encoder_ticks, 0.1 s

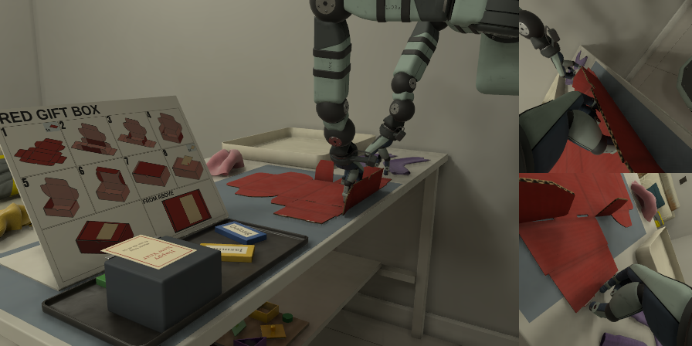R joints 104 31 23 112 24 31 -36, 425 -251 797, -20 -18 -96, 96 15 -23, 12, tips 13 22 105, 12 55 105, 5 37 63, -9 34 55. L joints 100 7 17 102 -19 4 -95, 395 31 795, 8 0 -100, -4 100 -1, 29, tips 12 -10 104, 12 -67 105, 5 -36 62, -9 -34 55. Torso joints 785. Base. Camera -49 1101 1123, 54 -81 -23, -83 -56 1
3233,2404,2314,3317,2318,2399,1640,12,13,22,105,12,55,105,5,37,63,-9,34,55,3180,2132,2245,3211,1829,2099,966,29,12,-10,104,12,-67,105,5,-36,62,-9,-34,55,785,0,0,2048

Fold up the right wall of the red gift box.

3233,2440,2305,3310,2256,2367,1591,13,12,22,105,12,58,106,5,37,63,-9,34,55,3150,2132,2242,3186,1825,2095,963,14,20,-25,103,13,-65,105,5,-36,62,-9,-34,55,784,0,0,2048
